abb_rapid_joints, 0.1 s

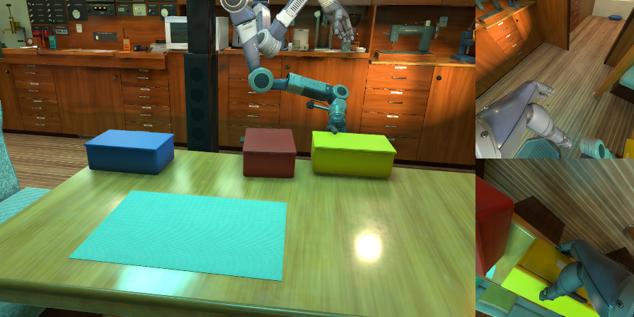R joints 2 22 -16 53 -41 -87 -73, 458 -357 775, 3 -100 -9, -1 9 -100, 91, tips 15 -3 125, 21 106 124, 4 99 126, -13 100 122, -28 103 103. L joints -66 59 35 98 -63 -109 63, 476 -14 1119, 24 -39 -89, -54 -82 21, 96, tips 15 12 123, 21 -106 124, 4 -106 125, -13 -107 122, -28 -104 102. Torso joints 630. Camera 379 -1615 1194, -19 91 -36, 98 20 1
T_ROB_R: MoveAbsJ [2.1,22.4,-16.1,53.4,-40.9,-87.1,-73.0], vmax, fine, tool0;
T_ROB_R: g_MoveTo 90.7;
T_ROB_R: Set_thumb [15.1,-3.1,125.3];
T_ROB_R: Set_index [21.2,106.2,124.0];
T_ROB_R: Set_middle [3.6,99.0,125.8];
T_ROB_R: Set_ring [-12.7,99.6,121.7];
T_ROB_R: Set_little [-27.7,103.1,102.7];
T_ROB_L: MoveAbsJ [-66.2,59.1,34.5,98.4,-63.4,-109.4,62.9], vmax, fine, tool0;
T_ROB_L: g_MoveTo 96.0;
T_ROB_L: Set_thumb [15.0,12.0,123.1];
T_ROB_L: Set_index [21.1,-105.6,124.2];
T_ROB_L: Set_middle [4.0,-106.2,125.3];
T_ROB_L: Set_ring [-12.6,-106.9,121.5];
T_ROB_L: Set_little [-28.2,-104.4,102.2];
Set_torso [630.3];

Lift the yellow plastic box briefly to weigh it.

T_ROB_R: MoveAbsJ [2.0,22.5,-16.1,52.0,-40.9,-85.8,-71.7], vmax, fine, tool0;
T_ROB_R: g_MoveTo 75.7;
T_ROB_R: Set_thumb [16.1,13.9,127.3];
T_ROB_R: Set_index [20.2,95.2,127.0];
T_ROB_R: Set_middle [3.6,92.0,125.8];
T_ROB_R: Set_ring [-12.7,95.6,122.7];
T_ROB_R: Set_little [-27.6,104.2,101.7];
T_ROB_L: MoveAbsJ [-66.2,59.0,34.5,98.5,-63.4,-109.4,62.9], vmax, fine, tool0;
